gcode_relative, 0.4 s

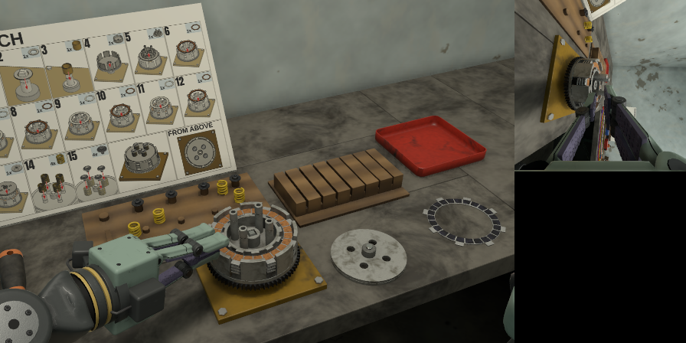R 613 107 97, 27 -93 -24, 6 -23 97, 13. Base. Camera 167 286 538, 71 -41 -57, -51 -86 -3

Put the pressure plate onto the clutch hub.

G91 G1 X-0.3 Y-1.0 Z23.4 A5.3 B-4.0 C-7.2 S21.0
